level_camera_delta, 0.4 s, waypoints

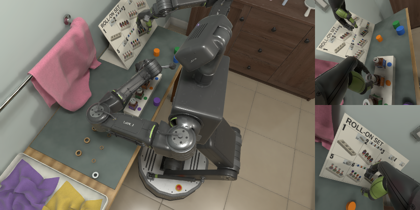R -19 854 953, 0 100 -1, -77 1 64, 33, tips 15 23 124, 23 71 125, 6 71 125, -10 41 66, -21 39 60. L -5 931 693, -9 100 -3, 26 0 -96, 12, tips 16 -28 124, 15 -64 125, 7 -44 63, -10 -43 56, -22 -42 51. Base. Camera 1836, 5 87 49, 100 -6 0

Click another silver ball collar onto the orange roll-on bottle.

R500500500500500500501t500500500i500500500m500500501r500500500l500499500 L501501499504500500488t502483495i502516495m500500500r500500500l500500500 B500500500
